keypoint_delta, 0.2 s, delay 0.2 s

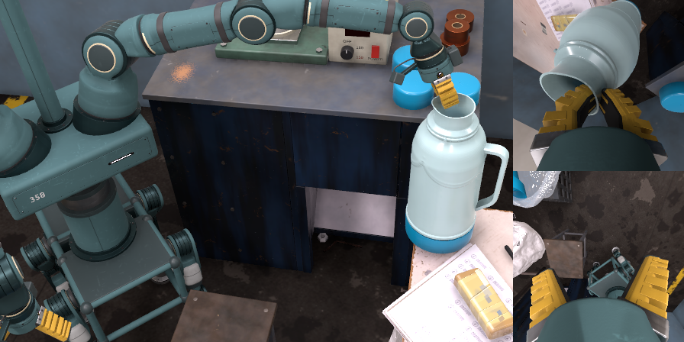R -546 1121 703, 0 100 0, -100 0 2, 87. L 320 996 1168, 37 90 -25, -6 29 96, 4. Camera 1997, -7 71 70, 99 10 0

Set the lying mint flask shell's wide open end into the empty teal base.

R500500500 L503503504504502512499491475
